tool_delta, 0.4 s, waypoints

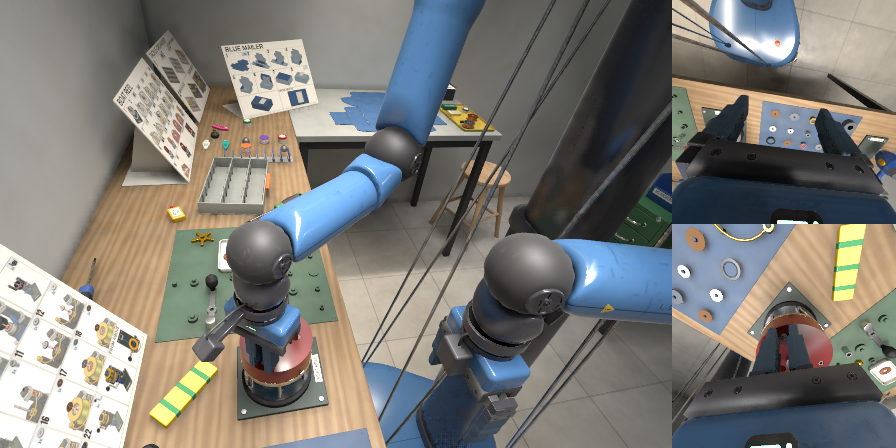R -63 518 319, 0 100 1, -90 0 43, 16. L 202 453 244, 0 100 0, 21 0 -98, 94. Base. Camera 645, 6 61 79, 100 -9 0

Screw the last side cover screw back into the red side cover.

R487510469500501494500 L500500500
